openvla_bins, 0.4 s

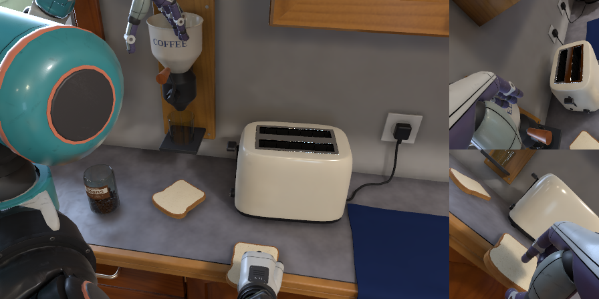R 54 263 785, 5 52 85, 14 -85 51, 22, tips 15 19 122, 15 76 123, 7 36 87, -9 32 79, -18 32 70. L -128 -212 766, -1 82 57, -82 32 -48, 93, tips 15 10 122, 21 -103 119, 4 -105 123, -13 -106 119, -28 -102 98. Camera 690, 1 -82 -57

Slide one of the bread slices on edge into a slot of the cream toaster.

128 135 128 171 133 123 62 128 128 128 128 128 128 128 128 128 128 128 128 128 128 128 128 128 128 128 128 128 255 128 128 128 128 128 128 128 128 128 128 128 128 128 128 128
